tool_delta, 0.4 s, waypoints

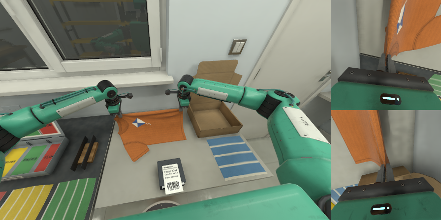R 101 494 535, -2 99 15, -14 -15 98, 5. L -280 495 479, -3 99 15, 13 15 -98, 5. Base. Camera 647, 0 69 73, 100 0 0

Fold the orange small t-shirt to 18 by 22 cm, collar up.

R499506484498500500502 L499495484502500500502 B500500500
